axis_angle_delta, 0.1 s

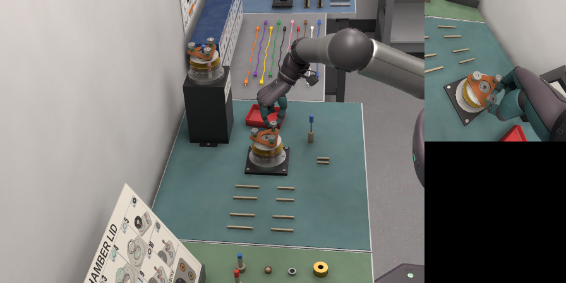R 558 -86 130, 0 0 -100, 83 56 0, 8, tips 16 30 124, 16 60 125, 7 45 62, -10 43 56, -22 42 50. Base. Camera 308 1378 1180, 23 -77 -60, -97 -23 -8

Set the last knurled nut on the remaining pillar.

position: 0.0 0.0 -0.3; gripper: 0.0; thumb: 0.1 1.2 -0.3; index: 0.2 -1.1 -0.4; middle: 0.0 0.0 0.0; ring: 0.0 0.0 0.0; little: 0.0 0.0 0.0
base: 0.0 0.0 0.0
